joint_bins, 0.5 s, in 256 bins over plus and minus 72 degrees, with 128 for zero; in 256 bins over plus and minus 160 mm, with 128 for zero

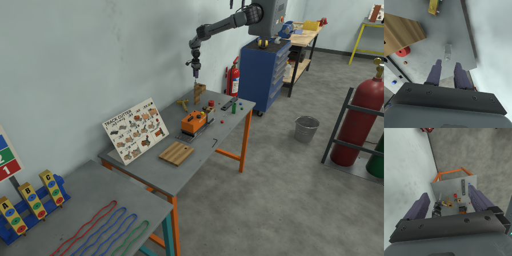R joints -14 141 48 129 -68 51 78, 340 -218 728, 0 0 -100, -100 0 0, 94. L joints 68 18 -106 61 -61 -8 10, 521 154 204, -1 1 -100, 83 -56 -1, 33. Torso joints 782. Base. Camera -602 1913 1079, 46 -68 -57, -84 -55 -1

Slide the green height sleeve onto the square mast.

128 128 128 128 128 128 128 255 127 127 128 126 129 128 127 89 128 128 128 128
